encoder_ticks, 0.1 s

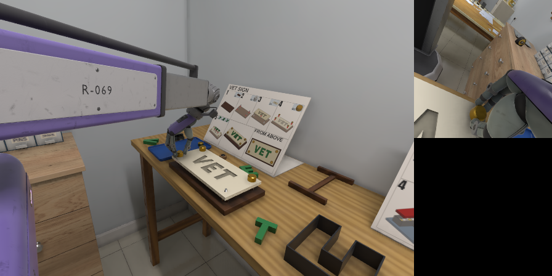R joints -30 81 233 27 -107 -131, 550 372 70, 0 -1 -100, -96 29 -1, 20, tips 15 31 122, 24 66 123, 6 65 122, -8 30 75, -17 31 66. Torso joints 700. Base. Camera 186 -230 391, 59 73 -36, 78 -62 2
1704,2972,233,2353,836,555,20,15,31,122,24,66,123,6,65,122,-8,30,75,-17,31,66,700,0,0,2048

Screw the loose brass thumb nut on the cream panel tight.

1706,2973,232,2359,842,570,5,16,42,118,23,60,122,6,60,120,-8,30,72,-16,30,62,701,0,0,2048
